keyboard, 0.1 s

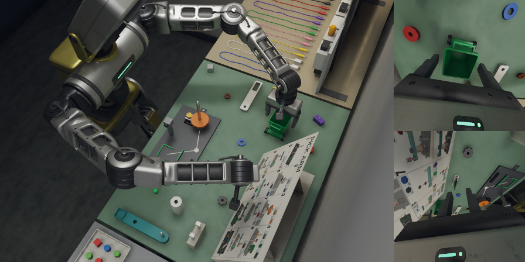R 48 1057 489, -1 93 38, -100 0 -3, 31. L 223 1155 759, 0 100 0, -84 0 55, 93. Base. Camera 1231, -6 85 53, 100 7 0

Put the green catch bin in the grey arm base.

-
